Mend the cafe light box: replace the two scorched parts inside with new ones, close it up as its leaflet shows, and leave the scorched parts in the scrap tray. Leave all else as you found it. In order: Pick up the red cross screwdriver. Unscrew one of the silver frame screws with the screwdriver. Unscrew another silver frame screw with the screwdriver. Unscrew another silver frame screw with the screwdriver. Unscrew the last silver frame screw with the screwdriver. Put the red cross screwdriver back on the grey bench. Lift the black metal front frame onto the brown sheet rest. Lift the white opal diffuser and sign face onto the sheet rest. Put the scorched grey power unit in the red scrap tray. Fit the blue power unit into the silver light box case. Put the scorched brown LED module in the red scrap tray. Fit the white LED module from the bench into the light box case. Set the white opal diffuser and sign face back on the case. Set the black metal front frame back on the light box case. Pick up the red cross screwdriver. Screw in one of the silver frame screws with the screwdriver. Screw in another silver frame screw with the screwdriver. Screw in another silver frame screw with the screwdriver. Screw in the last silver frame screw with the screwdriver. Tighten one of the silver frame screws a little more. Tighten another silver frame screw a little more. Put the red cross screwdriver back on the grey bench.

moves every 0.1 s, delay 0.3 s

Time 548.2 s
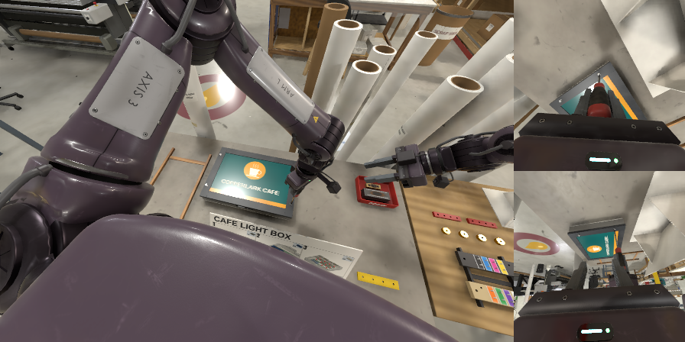C558 R585616323432570522469499405047e626553232 L535639318499600501419500442029e478519321 E523557

L499493498499499499500
L498495499500495499500
L498497499501491500500
L498499499500484500500
L499500499500476500500
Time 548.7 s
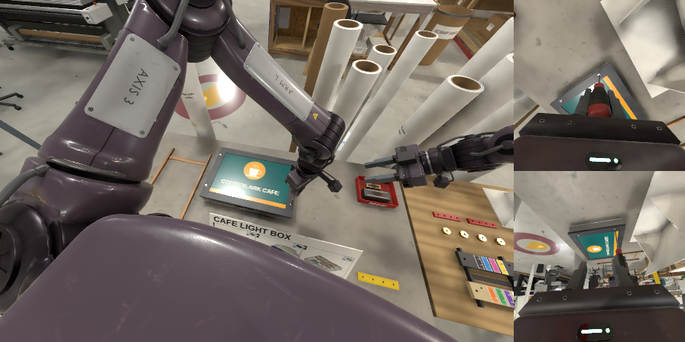C558 R585616322432570522469499405047e625553231 L535637318500600500421500439029e476518321 E523557

L499500499500468500500
L499499499500462500500
L499499499500455500500
L499499499500451499500
L499499500501449499500
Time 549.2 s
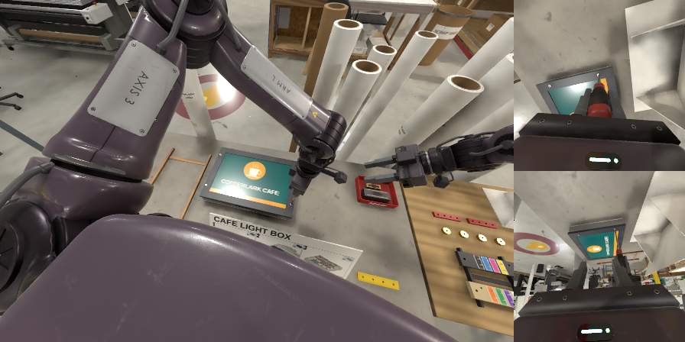C558 R585616323432570522469499405047e625553231 L535637318499600500468500405029e474523324 E523557

L499499499500449500500e498514505
L499499499500449500500
L499499499500449500500
L499500500500448500500
L499500500500448500500
